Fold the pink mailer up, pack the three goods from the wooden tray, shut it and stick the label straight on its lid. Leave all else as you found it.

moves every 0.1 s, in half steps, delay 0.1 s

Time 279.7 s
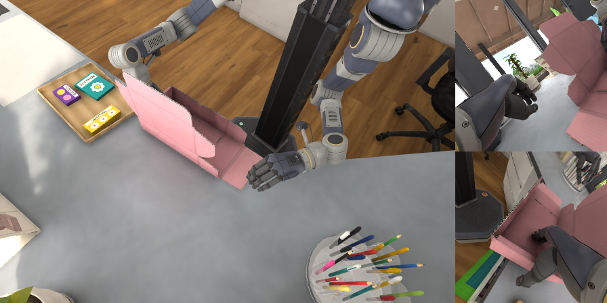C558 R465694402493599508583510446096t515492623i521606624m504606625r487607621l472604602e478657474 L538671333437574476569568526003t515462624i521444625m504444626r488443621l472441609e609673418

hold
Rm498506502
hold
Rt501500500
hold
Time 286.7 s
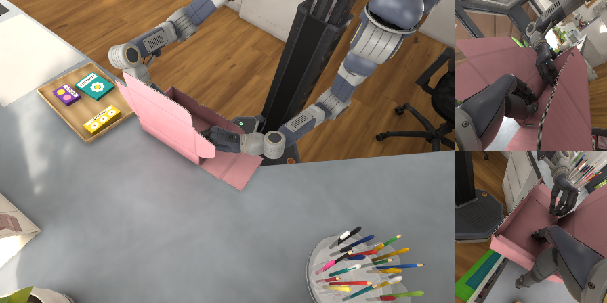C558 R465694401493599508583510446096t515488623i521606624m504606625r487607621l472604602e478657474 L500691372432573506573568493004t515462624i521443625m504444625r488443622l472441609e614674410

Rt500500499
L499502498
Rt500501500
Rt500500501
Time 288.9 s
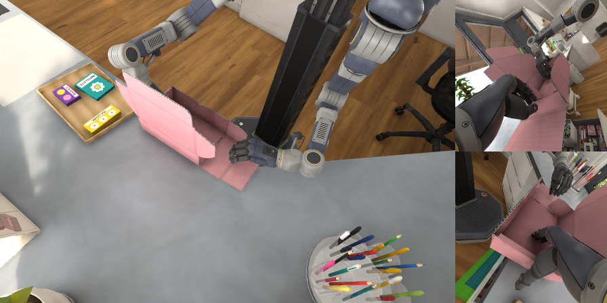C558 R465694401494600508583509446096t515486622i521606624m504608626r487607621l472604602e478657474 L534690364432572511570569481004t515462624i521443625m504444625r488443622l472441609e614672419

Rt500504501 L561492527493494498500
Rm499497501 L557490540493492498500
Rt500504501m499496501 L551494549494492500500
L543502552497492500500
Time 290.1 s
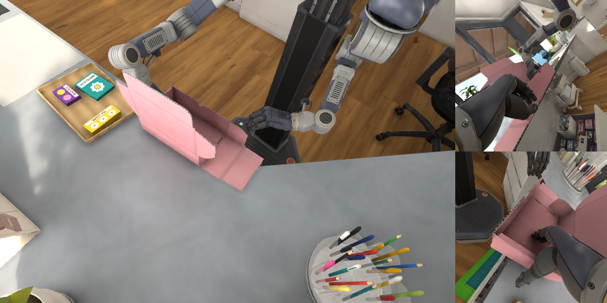C558 R465694401493599508583510446096t515490624i521606624m503608624r487607621l472604602e478656474 L541689393432573496573567485004t515462624i521443625m504444625r488443622l472441609e629650451

Rm500491503 L478500472501506502500
Rt500499500 L480502462503512500500
Rt500499500 L481502458504516499500
Rt501499500m500492503 L481504461504518499500l500500501
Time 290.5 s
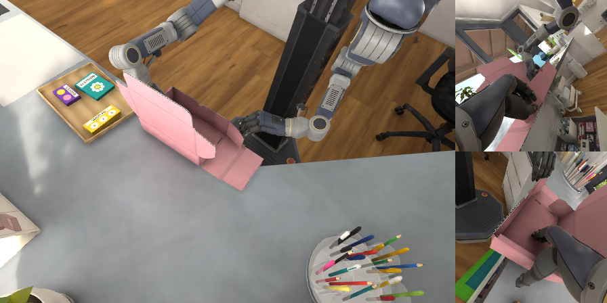C558 R465694401493599508583510446096t515488623i521606624m504607625r487607621l472604602e478657474 L536690386432573503571567480004t515462624i521443625m504444625r488443622l473441609e626660440

L477504467504520499500
L470504475506524500500
L469504477507528499500
L469504474507528499500r499500500
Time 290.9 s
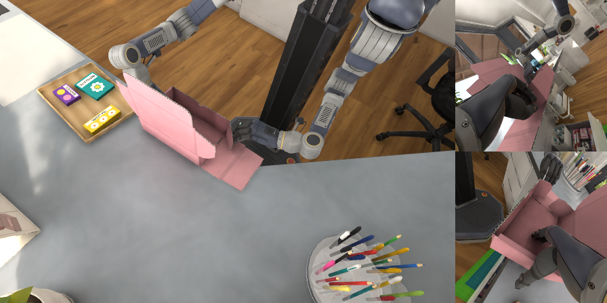C558 R465694401493599508583510446096t515487623i521606624m504607625r487607621l472604602e478657474 L530690380434573519567568470004t515462624i521443625m504444625r488443622l473441610e619670424

Rt500502500 L470504481506528498500
Rm500491503 L469504490506528498500
L469504495507526499500r500499500
L468504497507526499500m499499500
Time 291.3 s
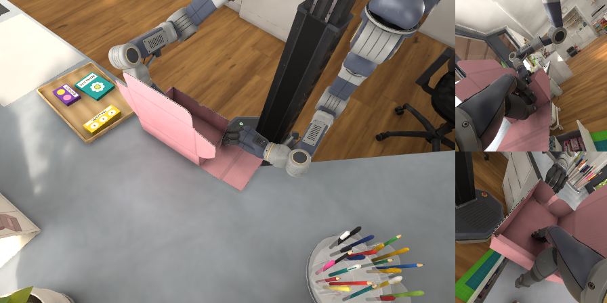C558 R466694401493599508583510446096t516489623i521606624m504606625r487607621l472604602e478657474 L524691378441572536560569460003t515462624i521443625m505445625r487443622l473441610e611674407

Rm500492503 L461504505503526497500
Rt499500500 L455504513502526499500
Rm500492504 L459504517500524497500m500498501
Rt499501501 L468502518497520497500m500499501l499500499
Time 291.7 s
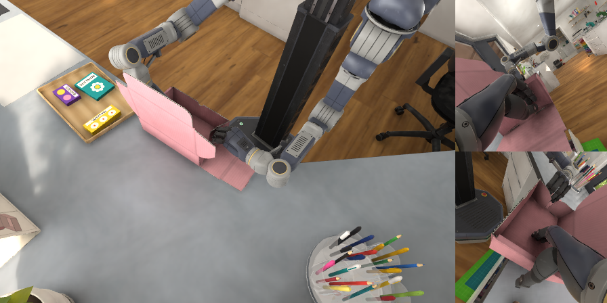C558 R466694401493599508583510446096t515489623i521606624m504606625r487607621l472604602e478657474 L516692380450572548552569450003t515462624i521445625m504444625r487443622l473441610e603675395

L476500521497516497500i500499501
Rt500502501m500493503 L480500520499512498500
L488500513500508500500i500498501
hold
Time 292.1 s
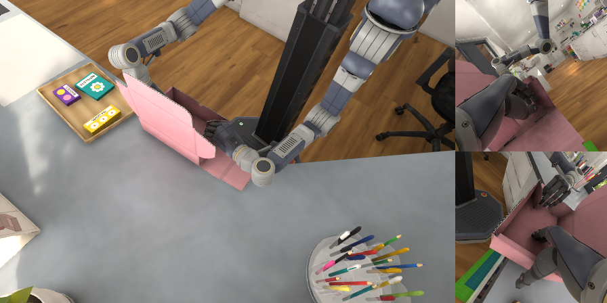C558 R465694401494600507583509446096t515488623i521606624m505607626r487607621l472604602e478657474 L511692384456573552548568444003t515462624i521445625m504443626r487443622l472441609e599674390

Rm499492502
Rt501502500
hold
hold
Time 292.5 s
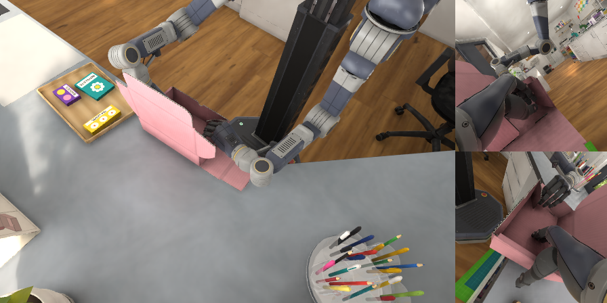C558 R465694401494600508583509446096t515490623i521606624m504606626r487607621l472604602e478657474 L512692384456573552547568444004t515462624i521444625m504443626r487443622l472441609e599674391

Rm499492502 Li501498501
L500500503
hold
Li500499500
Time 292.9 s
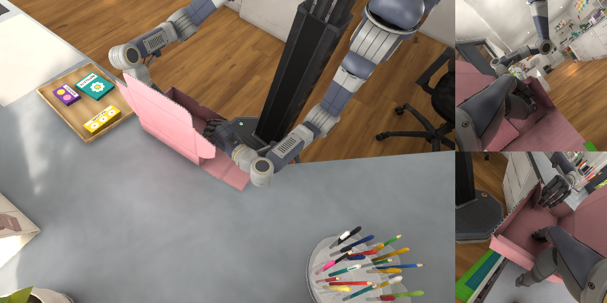C558 R466694401494599508584510446096t516490623i521606624m504606625r487607621l472604602e478657474 L512692384456573552548568444004t515462624i522443626m504443626r487443622l472441609e600674391

hold
Rm499493503
Rt500502500
hold
Rm500494503
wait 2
Rt500498500 Li499500500
Rt500497500
hold
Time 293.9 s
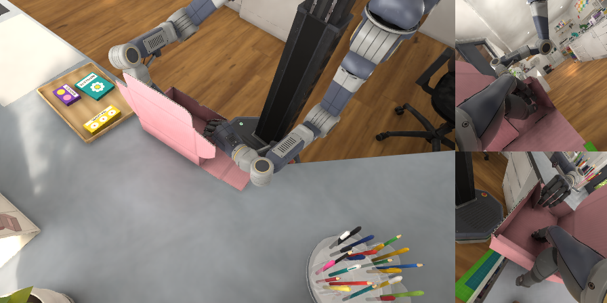C558 R465694401494599508583510446096t515489623i521606624m504606625r487607621l472604602e478657474 L512692384456573552548568444004t515462624i520444625m504443626r487443622l472441609e600674391

Rt500498500
Rt500498500 Li501499500
hold
Rm499494502
hold
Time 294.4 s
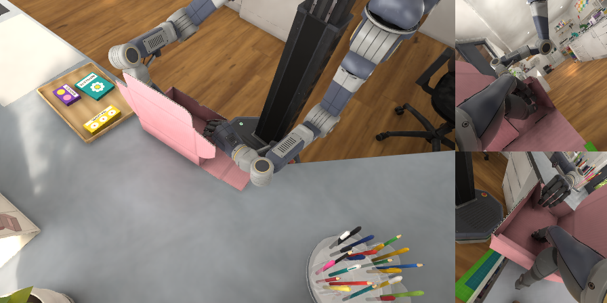C558 R465694401494599508583510446096t515486622i521606624m504607625r487607621l472604602e478657474 L511692384456573552548568444004t515462624i521444625m504443626r487443622l472441609e600674391

Rt500502500
hold
Rt500502500m499493503 Le492502507
hold
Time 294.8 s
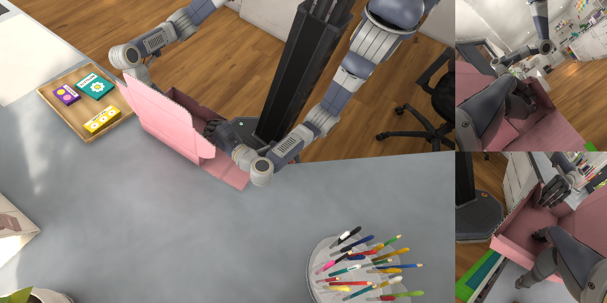C558 R465694401493599508583510446096t515488622i521606624m504606625r487607621l472604602e478657474 L512692385456573552547568444004t515462624i521444625m504443626r487443622l472441609e599674391

Rt500502501 L518498490500494500500
Rt500501501 L549494471498482501500
Rt500499500 L569490463498474501500
L570488468499472498500i500501500
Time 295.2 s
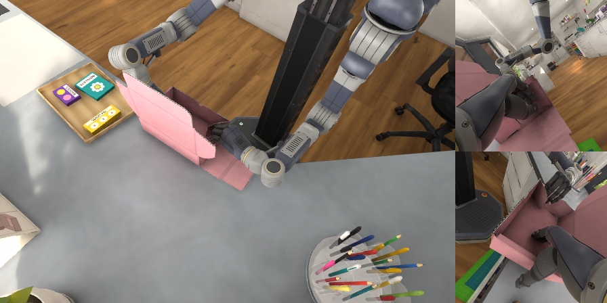C558 R465694401494599508583510446096t515488623i521606624m504606625r487607621l472604602e478657474 L522690378448573544555568451004t515462624i521443625m504443626r487443622l472441609e605675398

L562490480498470494500i500501500
L554494492496468493500
L551496500496466493500
L551498503495466491500
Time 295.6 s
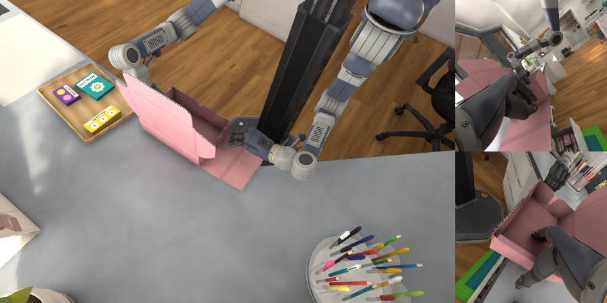C558 R465694401494599508583510446096t515487623i521606624m504606625r487607621l472604602e478657474 L533689376443577530567564464004t515462624i521444625m504443626r487443622l472441609e614674413

Rt500501500 L552498505496466490500e549474574
L551498506496466490500
L549500513496468490500
L544506520498468489500
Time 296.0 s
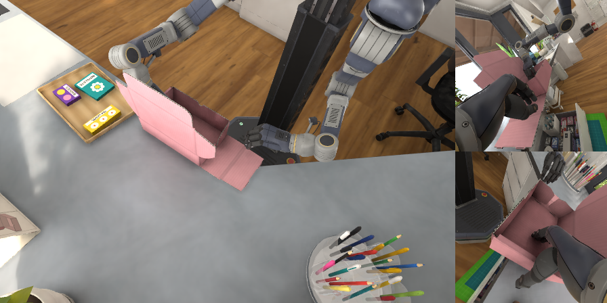C558 R465694401493599508583510446096t515488623i521606624m504606625r487607621l472604602e478657474 L545689377444582513580558481004t515462624i521444625m504443626r487443622l472441609e624666430

Rm500494503 L541512522499468487500
L540514518499468487500
L540514518499468487500
L538516519501468486500e524426567
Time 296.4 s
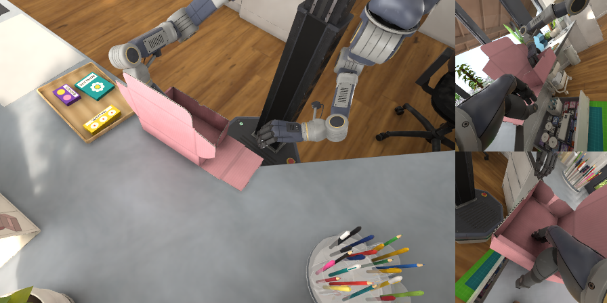C558 R465694401493599508583510446096t515488623i521606624m504606625r487607621l472604602e478657474 L556692382452588498588548505004t515462624i521444625m504443626r487443622l472441609e629653449

L536524519501468486500e533424553
L534538521501468486500e524430545
Re494496500 L531554520502470485500e510442536
Rm500495502 L527570519505470485500e506456524
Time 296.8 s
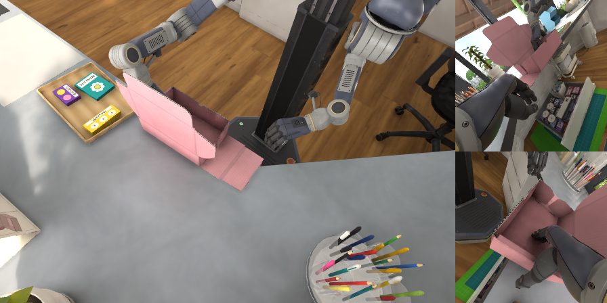C558 R466694401493599508583510446096t515488623i521606624m504606626r487607621l472604602e478657474 L563700385462592490589539524004t515462624i521444625m504443626r487443622l472441609e634637459

L524578519505470485500e505470514
L523582520505470485500e508484506
L516564515504476489500
L507528508
